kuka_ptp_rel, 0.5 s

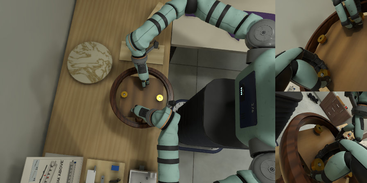R joints 72 50 -58 91 136 -86 -31, 474 -91 985, 0 1 -100, -28 96 1, 24, tips 11 21 105, 21 57 105, 5 60 106. L joints 74 49 -64 120 76 -95 98, 470 64 985, 0 0 -100, -96 29 0, 13, tips 14 -27 103, 20 -51 104, 6 -54 105. Torso joints 264. Base. Camera 484 191 1841, 1 -25 -97, -99 -11 2

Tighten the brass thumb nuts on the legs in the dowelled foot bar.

R: GRIP(32.3)
R: SET_thumb({thumb_x 0.9, thumb_y -2.6, thumb_z 0.1})
R: SET_index({index_x -0.6, index_y 2.3, index_z 0.1})
R: SET_middle({middle_x -0.2, middle_y 0.7, middle_z -1.0})
L: GRIP(0.0)
L: SET_thumb({thumb_x -2.5, thumb_y 14.5, thumb_z 6.7})
L: SET_index({index_x 1.3, index_y -6.2, index_z 2.8})
L: SET_middle({middle_x -0.3, middle_y -5.4, middle_z 3.2})
